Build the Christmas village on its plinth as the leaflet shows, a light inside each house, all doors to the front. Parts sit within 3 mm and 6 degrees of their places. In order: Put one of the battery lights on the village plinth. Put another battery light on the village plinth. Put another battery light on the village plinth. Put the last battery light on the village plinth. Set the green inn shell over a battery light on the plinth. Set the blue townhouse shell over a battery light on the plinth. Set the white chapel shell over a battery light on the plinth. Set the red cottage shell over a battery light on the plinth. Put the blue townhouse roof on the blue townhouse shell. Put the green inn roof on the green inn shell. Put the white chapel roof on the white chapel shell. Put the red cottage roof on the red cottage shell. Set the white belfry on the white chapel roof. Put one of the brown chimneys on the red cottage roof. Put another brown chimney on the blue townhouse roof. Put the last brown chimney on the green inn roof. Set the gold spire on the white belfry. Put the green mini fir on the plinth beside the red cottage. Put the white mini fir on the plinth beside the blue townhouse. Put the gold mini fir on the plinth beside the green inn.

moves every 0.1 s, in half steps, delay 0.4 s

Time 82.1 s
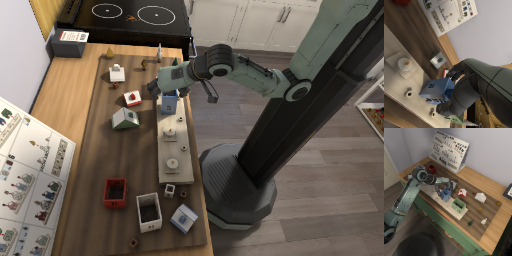C551 R501643400495590544401500489076t520508649i531603650m509603650r487549576e610620405

R500464500
R500450498
R500440492
R495446466498500500500
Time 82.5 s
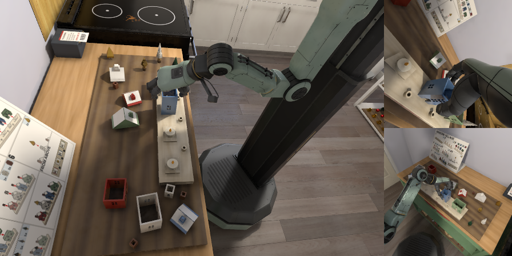C551 R501641400495590544401500489076t520508649i531604650m509603650r487549579e609620405

R491462439496498499500
R490480418496496499500
R491496406497496497500
R492504402495496497500
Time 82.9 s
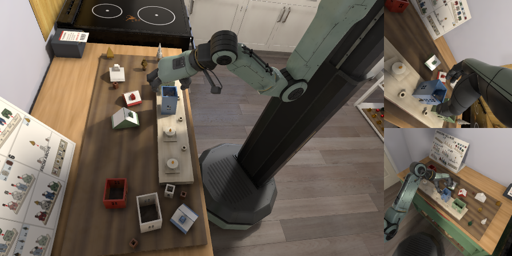C551 R500630399495590543401500489076t520508649i531604650m509603650r487549579e602620403

R492502402492496498500
R493502404492496498500
R493504404494496501500
R494504402494496501500
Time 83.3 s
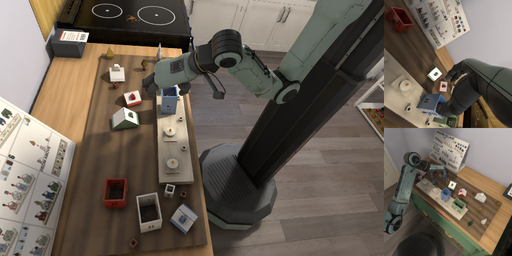C551 R498626380495591541401500486076t520508649i531604650m509603650r487549579e594619397

R492502400492496498500
R492502402492496498500
R493504404494494499500
R495506405494494499500
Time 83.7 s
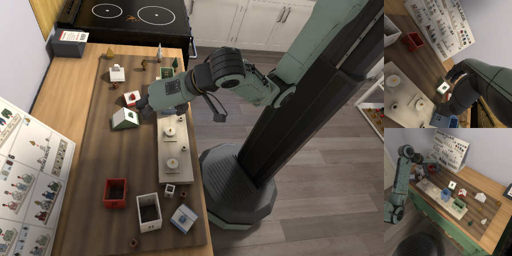C551 R497627358494593537401500483076t520508649i531604650m509603650r487549579e587617389

R495506405492496500500
R493504404492496500500
R491502406492496500500
R489504405492496500500
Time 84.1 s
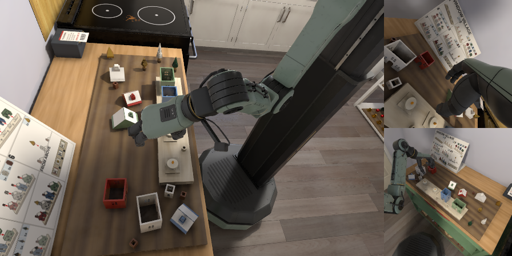C551 R495628336494594533402501480076t520508649i531604650m509603650r487549579e581613378

R488512407494494499500
R493534424494496499500
R495560448
R500570473496498501500
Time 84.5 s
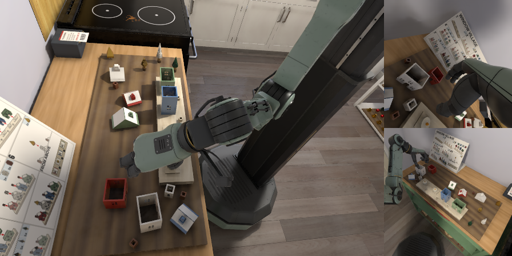C551 R494629314494596528403500477076t520508649i531604650m509603650r487549579e576607367

R504568493
R503558503
R501546504
R500532502
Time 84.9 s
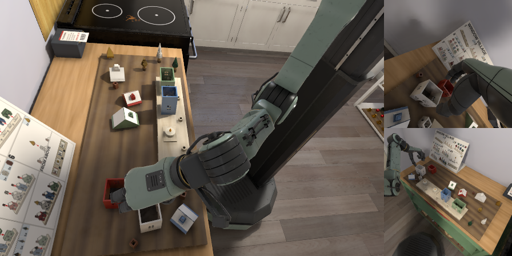C551 R492639299494596526403501476076t520508649i531604650m509603650r487549579e575604362

R502522502
R502510502
R502504502
hold
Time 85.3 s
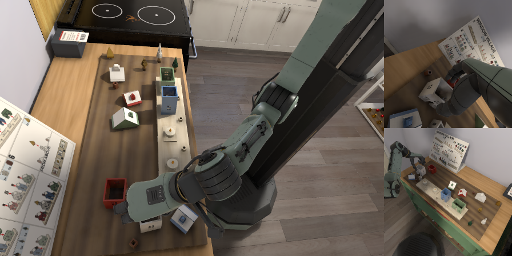C551 R493650299494597525403500475076t520508649i531604650m509603650r487549579e576606364

hold
R502500502t500501500m499499500
Rt500504500i500497500m499496500
R502500502t500505500i500496500m500495500
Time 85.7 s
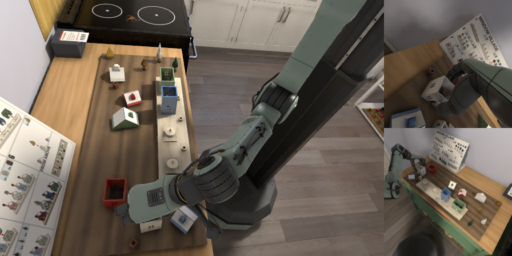C551 R493652299493597525403500475076t520508649i531604650m509603650r487549579e577606364

Rt500505500m500495500
Rt499504500i500496500m500495500
Rt499504500i500496500m500495500
Rt500504500i500496500m500495500
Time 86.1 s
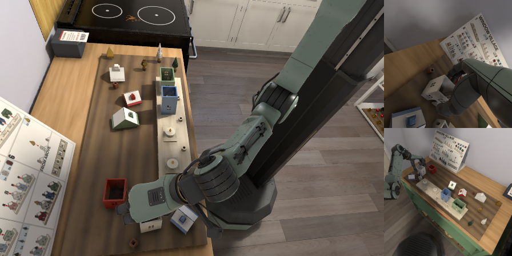C551 R493652299493597525403500475070t520511649i531601650m508600650r487549579e577607365

Rt500504500i500495500m500495500
Rt500504500i500495500m500495500
Rt500504500i500494500m500499500
Rt500499500i500494500
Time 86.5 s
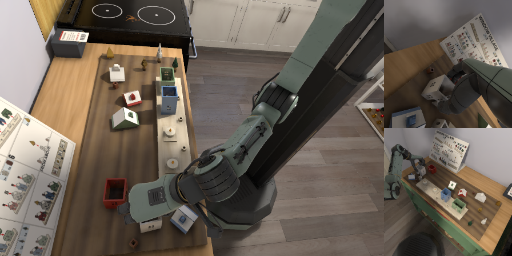C551 R493652299493597525403500475060t519516649i531596650m508593650r487549579e577607365

Ri500498500
Rt500504499i500498499m500497499
Rt501510499i499497499m500495499r500500497
Rt501511499i499495499m500494499r500500496
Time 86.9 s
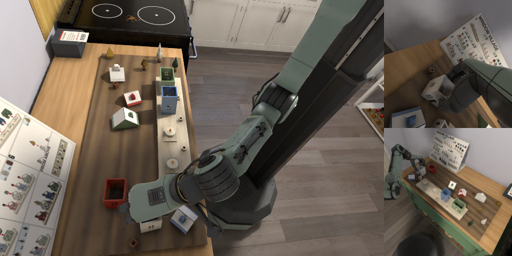C551 R493652299493597525403500475054t519518649i531590650m508592650r487549579e577606365

Ri499494499
R500498500t500510499m500494499r500500497
R500494500i500494499r500500497
R502488500r500500497
R502478500r500501497
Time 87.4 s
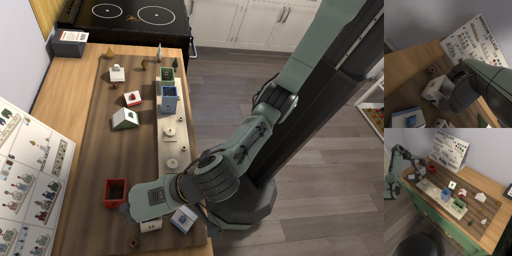C551 R493652299493597525403500475052t520519649i531590650m508590650r487549576e577607365

R502468500r500501497
R500456498
R501446496r500501497
R500434498
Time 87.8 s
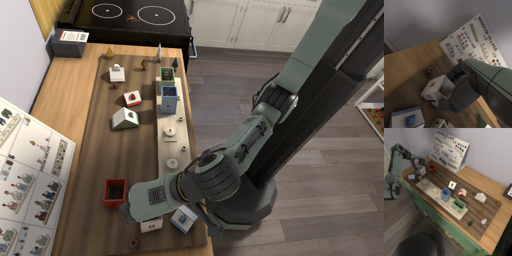C551 R493650299493597525403500475052t519519649i531590650m508590650r487549572e577607365

R502426502
R503424521r500501499
R508434547502502500500
R508460572502504500500
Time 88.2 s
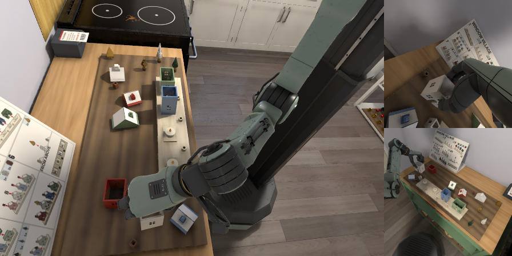C551 R494638299493597524403499475052t519519649i531590650m508590650r487550569e576605363

R506486590500506498500
R511502597500508498500
R515504598502508498500
R517504596502506498500
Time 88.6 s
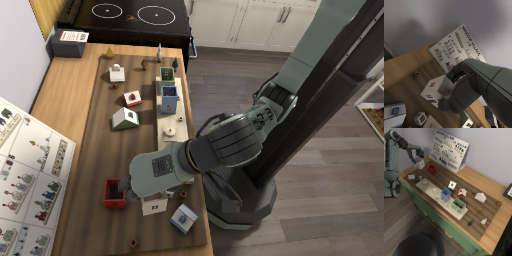C551 R495625308493597525403499476052t519519649i531590650m508590650r487551568e576607366

R518502594502506500500
R515502596502506500500
R513502595502506498500
R512504591502508498500
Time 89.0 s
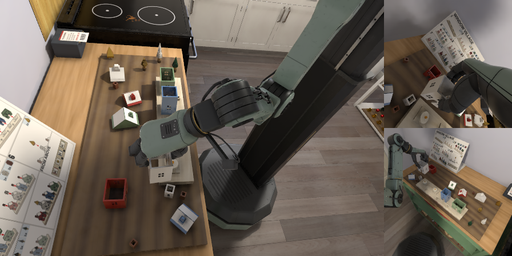C551 R498625329495597525402500481052t519519649i531590650m508590650r487551568e582613378

R513504587502508500500
R511506587502506500500
R510510584502506498500
R507528567
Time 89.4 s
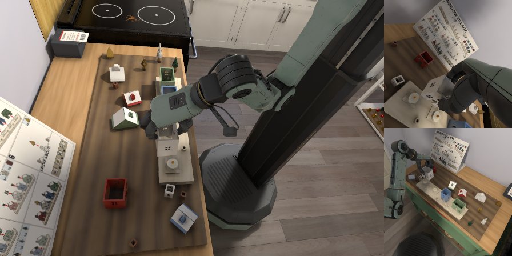C551 R501626350496597525401500485052t519519649i531590650m508590650r487551568e589617389

R506546545500504500500
R505554522
R503550507
R502542500
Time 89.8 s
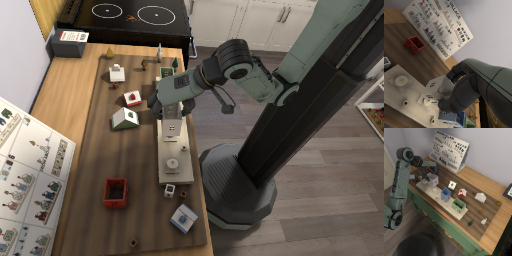C551 R503629368497597525401500489052t519519649i531590650m508590650r487551568e596619398

R500534498
R500524498
R500514500
hold
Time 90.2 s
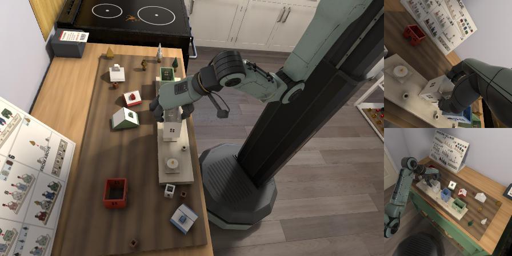C551 R504640370498597525400500490052t519519649i531590650m508590650r487551568e603620402

hold
hold
R498500500
R498502500502500500500
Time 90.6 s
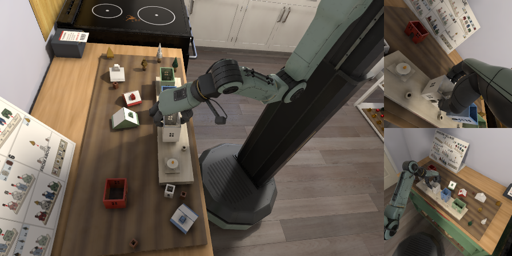C551 R504644370498597526400500490052t519519649i531590650m508590650r487551568e604620403

R498502500
R500502500502500500500
R500502500
R500502500502500500500
hold
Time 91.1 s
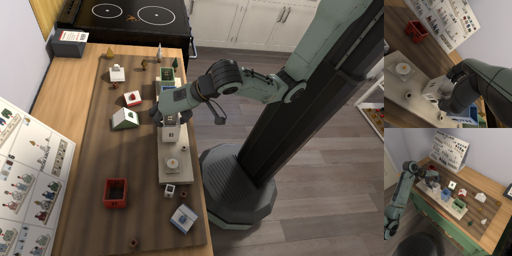C551 R504644370497596526400500490052t519519649i531590650m508590650r487551568e604620402

Rt501511499i499495500m499494498
hold
hold
R500500500
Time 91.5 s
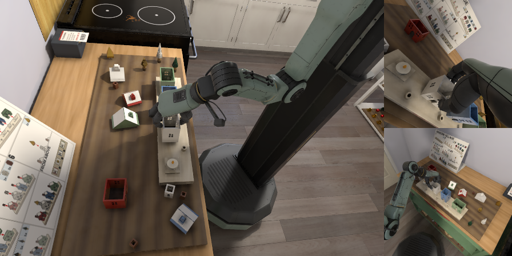C551 R504645370497596528400500490052t519519649i531590650m508590650r487551568e604620402

R502500500
R502502500
R502502498
R502502500
R500502500
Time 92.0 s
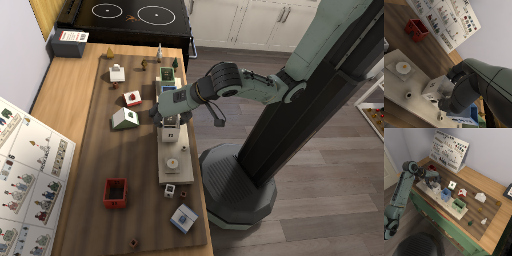C551 R504645370497596528400500490052t520519649i531590650m508589650r487551568e604620403

R500502500
R500504500
hold
R502502500
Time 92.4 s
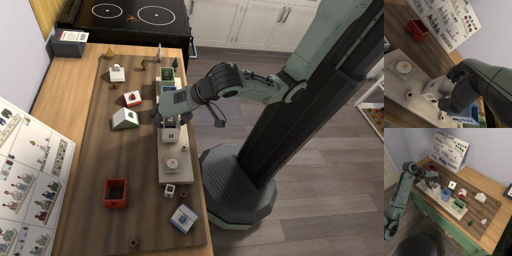C551 R504646370497596528400500490052t520519649i531590650m508589650r487551568e605620403

hold
hold
R500502500
R500504500
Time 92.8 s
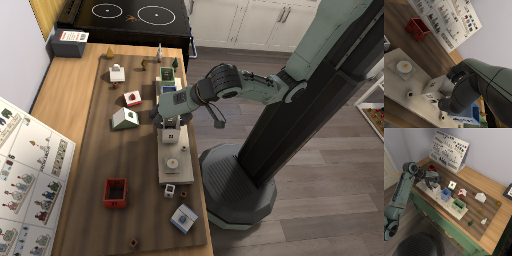C551 R504647370497596527400500490052t520519649i531590650m508589650r487551568e605620403

hold
R500498500
hold
hold
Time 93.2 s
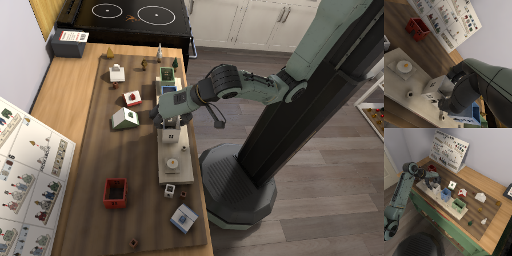C551 R504647370497596527400500490051t519519649i530590650m508590650r487551568e605620403

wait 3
R502500500t500506499i500497499m500497499
Rt500501500i500499500m500499500
Rt500499500i500501500m500501500
hold
Rt500499500i500501500m500501500
Rt500499500i500501500m500501500
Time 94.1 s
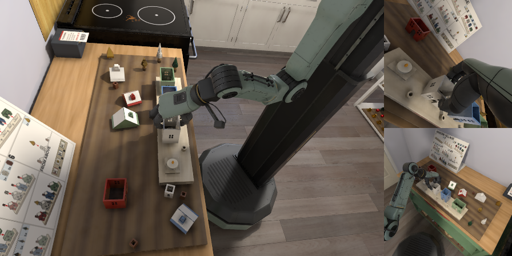C551 R504647370497596527400500490054t519518649i531591650m508591650r487551568e605620403

Rt500496500i500504500m500504500
Rt500493500i500510500m500509500r500498505
Rt500491500i500511500m500510500r500499506
Rt500494500r500499506
Rr500499506
Rr500499506
R500498500r500499504
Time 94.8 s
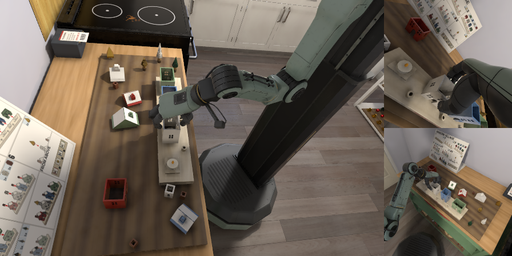C551 R504647370497596528400500490067t519513649i531599650m508598650r487550570e605620403

R500490498
R498480498t500501500r500500501
R498470500
R496458499
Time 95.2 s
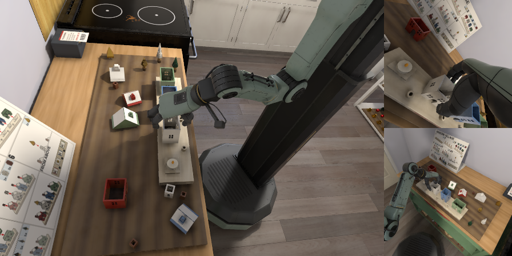C551 R504647370497596528400500490076t519508649i531604650m508603650r487549578e605620403

R493446494
R486444482
R470454458
R457470435
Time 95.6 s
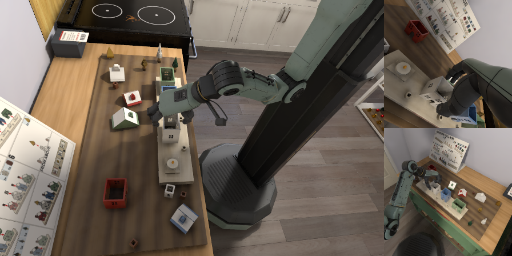C551 R504642370497596527400500490076t519509649i531604650m508603650r487549580e602620401

R450492421
R447506416
R447508416498500500500
R449506417
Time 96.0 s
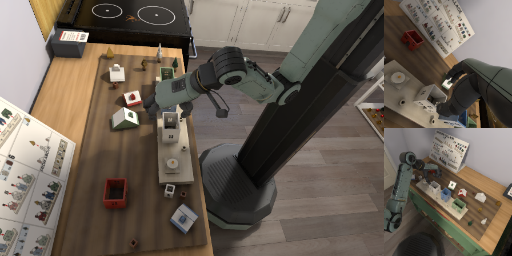C551 R499631364497596527400499490076t519509649i531604650m508603650r487549580e591618394

R450502415498500502500
R450500415
R447502416498502502500
R447506416
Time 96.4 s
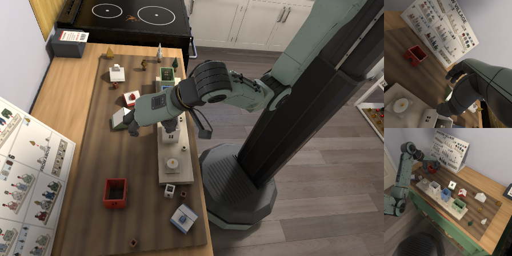C551 R488631345498596528400501491076t519509649i531604650m508603650r487549580e578613382

R449512419496500501500
R457528429
R472554451
R485572474497500503500
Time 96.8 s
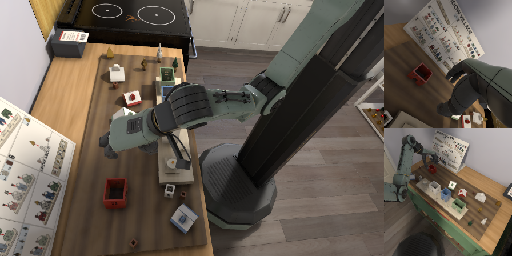C551 R476632326499596528400501492076t519509649i531604650m508603650r487549580e567604369

R494574490
R500566500
R502554502
R502540502
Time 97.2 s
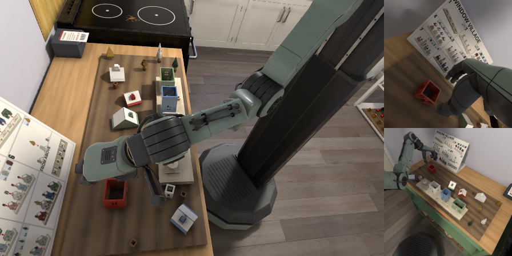C551 R468641313499596527400501492076t519509649i531604650m508603650r487549580e561598362

R502528502
R502516502
R502506502
hold
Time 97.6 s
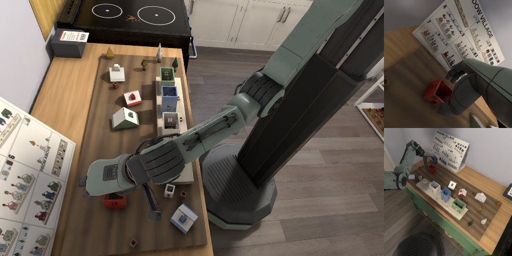C551 R468653312498597526400500492076t519509649i531604650m508603650r487549580e562598362

hold
R502502502t500501500m501499500
R503504505t500504500i500496500m501495500
Rt500505500m500495500
